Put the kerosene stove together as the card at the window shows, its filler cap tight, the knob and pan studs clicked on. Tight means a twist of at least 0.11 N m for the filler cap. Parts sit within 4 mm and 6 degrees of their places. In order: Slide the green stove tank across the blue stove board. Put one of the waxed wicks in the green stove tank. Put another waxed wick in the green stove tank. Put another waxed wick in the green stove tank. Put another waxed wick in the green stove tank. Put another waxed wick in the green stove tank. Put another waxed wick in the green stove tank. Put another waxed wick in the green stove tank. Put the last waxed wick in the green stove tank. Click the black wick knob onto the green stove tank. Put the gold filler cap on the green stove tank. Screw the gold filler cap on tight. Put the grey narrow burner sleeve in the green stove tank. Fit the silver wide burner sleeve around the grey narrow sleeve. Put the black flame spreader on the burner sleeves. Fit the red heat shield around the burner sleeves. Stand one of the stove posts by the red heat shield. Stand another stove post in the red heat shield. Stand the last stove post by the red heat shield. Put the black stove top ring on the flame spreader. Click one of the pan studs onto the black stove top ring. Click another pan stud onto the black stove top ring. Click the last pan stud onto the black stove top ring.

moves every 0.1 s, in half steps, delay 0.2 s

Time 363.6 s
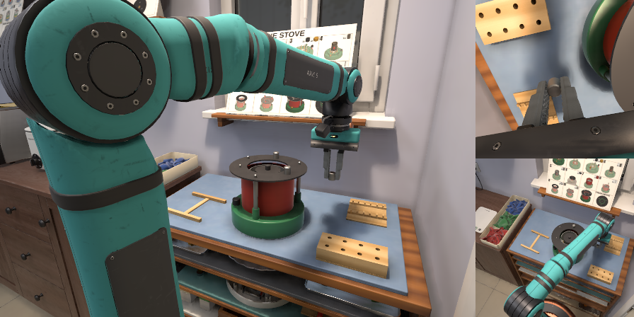C518 R560571413501600500411501545017

R377446530501478502500
R374458532501486502500
R371466536
R372482539
R370494541
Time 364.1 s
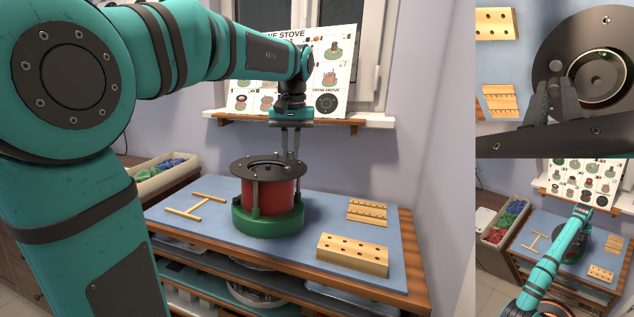C518 R530557420501600500403501526017

R376512539
R388524538
R418536528501500502500
R449540518
R477530506
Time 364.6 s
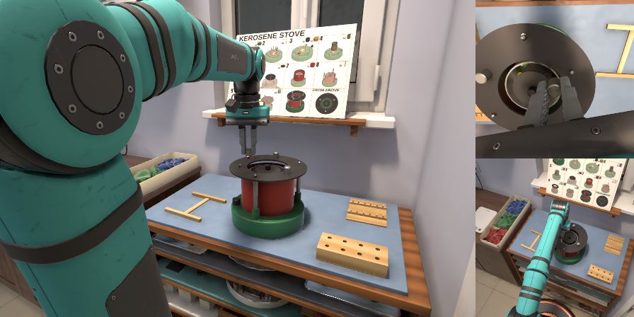C518 R503558429501600500403501526017

hold
hold
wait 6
R501502498
R501504498
R501508498
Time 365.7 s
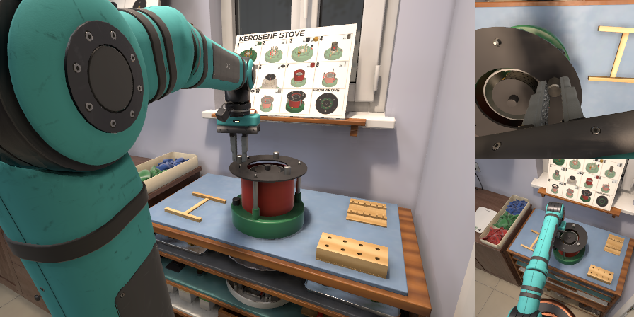C518 R499563431500600500403500526017

R499508498
R499510498
R499510498
R499508498
hold
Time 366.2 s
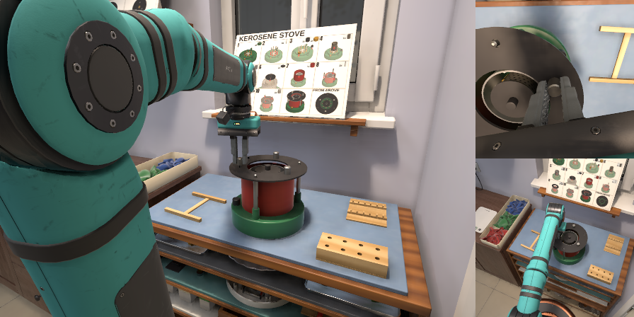C518 R499565431500600500403500526017

hold
hold
R499504498
R499508498
R499508498
hold
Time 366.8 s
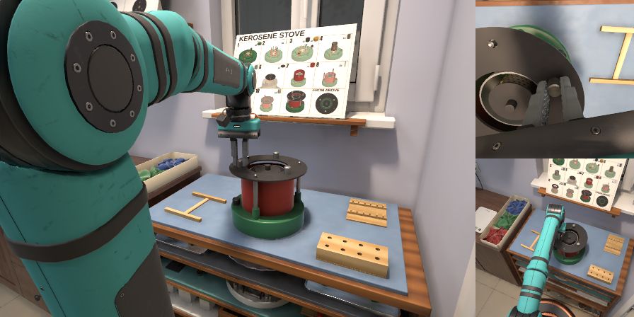C518 R499566431500600500403500526017

R499500498
R499496498
hold
R499494498
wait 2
R499496498
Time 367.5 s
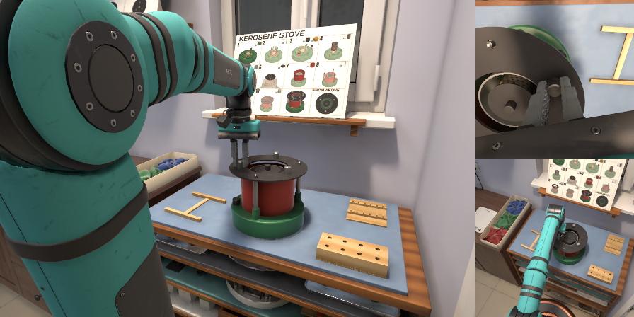C518 R499567431500600500403500526017

hold
R499496498500500500515
hold
R499498498
hold
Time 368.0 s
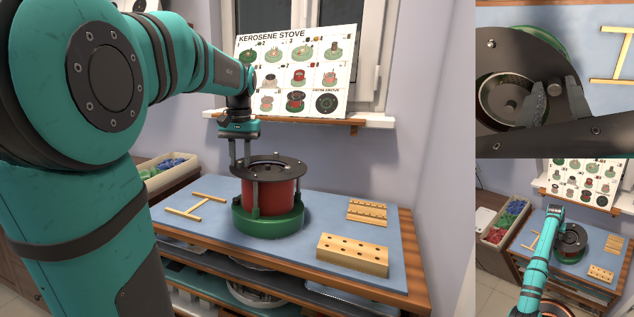C518 R499567431500600500403500526029

R499496498
R499480498
R497464495499502498500
R481452484497510490500
R461454469497522482500
R438478451498536470500
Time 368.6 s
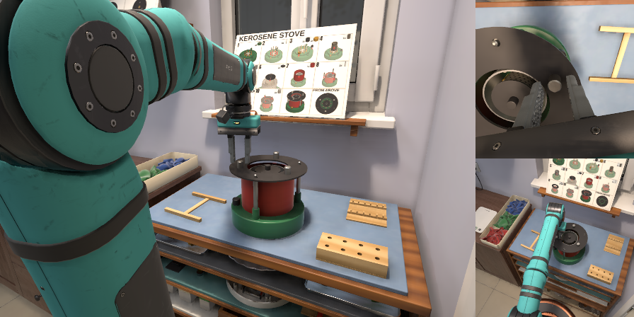C518 R499564431500600500403500526032

R427510438500546460540
R431548439505550453540
R442572446513550449540
R455592457524548448521
R464600462535544449500
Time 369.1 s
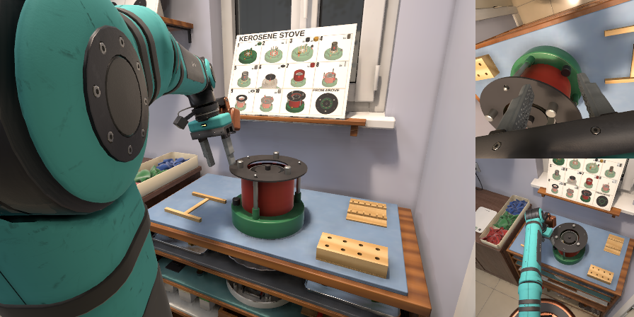C518 R486564420527596496420525554070

R470606470543538452500
R477606477550530459500
R496608489555522466500
R515606502556514471500
R541594518552508480500
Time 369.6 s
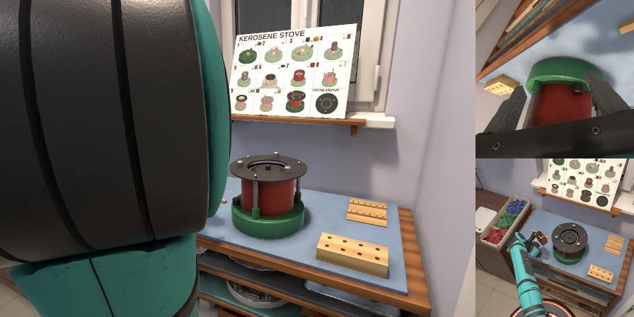C518 R479587413561579509452528583080

R557574528546502487500
R561548531534500494500
R550528525523498497500
R530512516512498499500
hold
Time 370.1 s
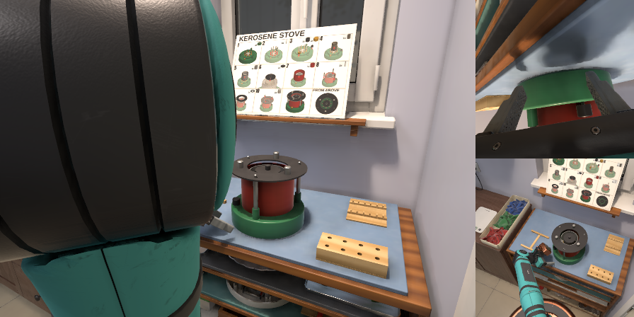C518 R489605418571563531458503591080

hold
hold
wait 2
R507498503
R514498507
R520498509
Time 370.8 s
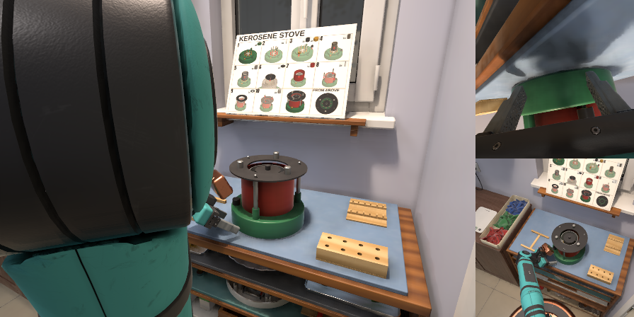C518 R492606419571562534457500590080

R520498509
R524498511
R531498514
R542498524
R549498527
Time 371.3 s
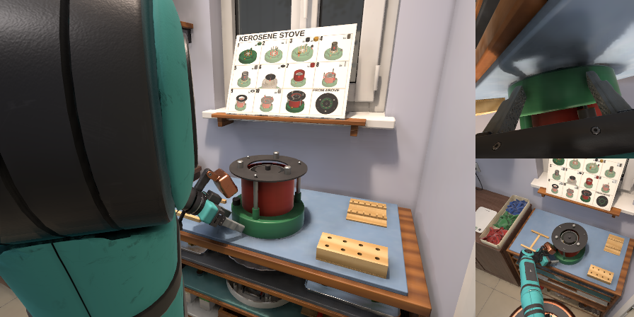C518 R495606421571562533458500591081

R554498527
R555498528
R555498528
R555498528
R555498528
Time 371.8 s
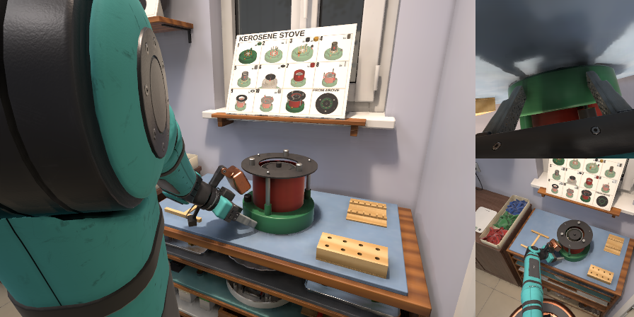C518 R505606426571562533457500590082

R555498528
R556498526
R556498526
R556498526
R555498528
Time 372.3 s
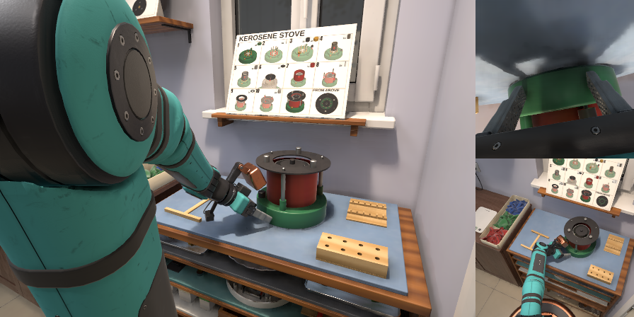C518 R516606433571562533457500590081

R552498527
R545496521
R531498514
hold
hold
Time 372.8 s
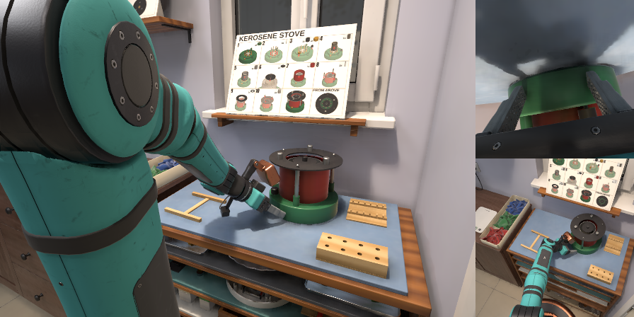C518 R527606438571562534457500590081

hold
hold
R485492491
R464486479
R441472466
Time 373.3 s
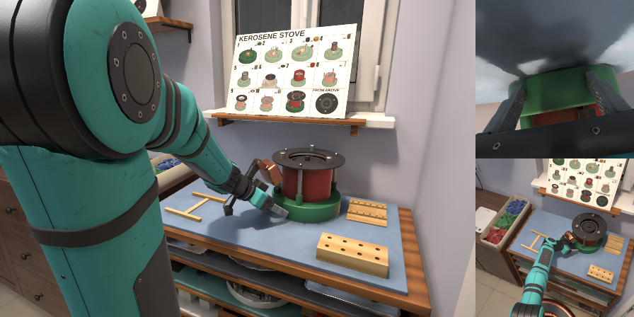C518 R528606439571562533457500590081

R434456462
R442430468
R456406475
R470384484
R478374485500500500530
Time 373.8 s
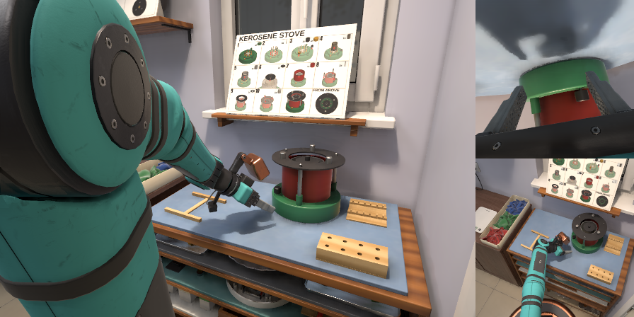C518 R518599433572561534457500590080

R483370490
R485372491
R486378491
R488388492
R490410493
